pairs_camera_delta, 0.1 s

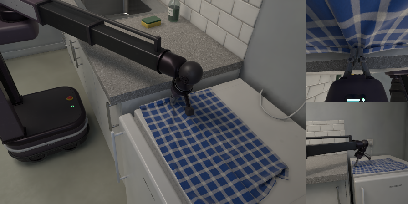R 79 -11 910, -19 40 90, -94 21 -29, 2. Camera 1473, 3 -75 -66

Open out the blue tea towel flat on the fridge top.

position x=-1 y=+0 z=+0 rotation rx=+0.8 ry=+1.3 rz=-0.7 grip=+2
